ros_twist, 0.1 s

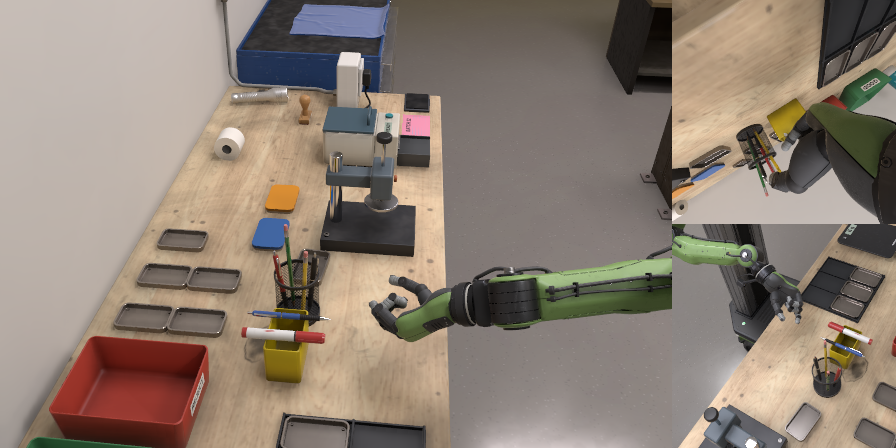R 512 -469 133, 67 -74 -5, 56 55 -61, 21, tips 15 21 124, 15 72 125, 6 43 75, -10 40 66. Camera 501 381 869, 9 -81 -58, -99 -11 0

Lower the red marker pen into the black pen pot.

twist: {linear: {x: 0.023, y: 0.058, z: -0.049}, angular: {x: -0.75, y: 0.53, z: 0.22}}
gripper: {position: 0.021}
thumb: {thumb_x: 0.000, thumb_y: 0.000, thumb_z: 0.000}
index: {index_x: 0.000, index_y: 0.000, index_z: 0.000}
middle: {middle_x: 0.000, middle_y: 0.000, middle_z: 0.000}
ring: {ring_x: 0.000, ring_y: 0.000, ring_z: 0.000}
